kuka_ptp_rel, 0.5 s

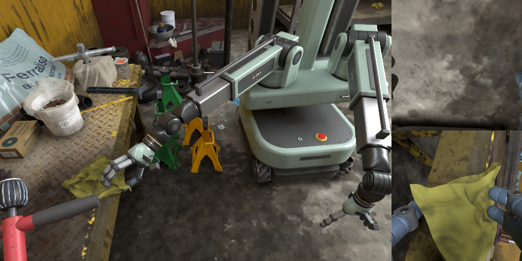R joints 55 82 116 10 -19 -10, 490 -778 437, 56 -70 -44, 27 -35 90, 67, tips 0 -43 146, 12 42 146, -12 41 147. L joints -20 72 157 0 -72 110, 566 -18 196, 0 0 -100, 0 -100 0, 126, tips 0 75 145, 12 -74 147, -12 -74 147. Torso joints 106. Camera 916 -546 1024, -73 3 -68, 8 100 -4

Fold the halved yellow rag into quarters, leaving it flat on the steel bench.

R: PTP_REL {A1 -0.51, A2 2.51, A3 -3.0, A4 -2.24, A5 -2.42, A6 2.44}
R: GRIP(67.5)
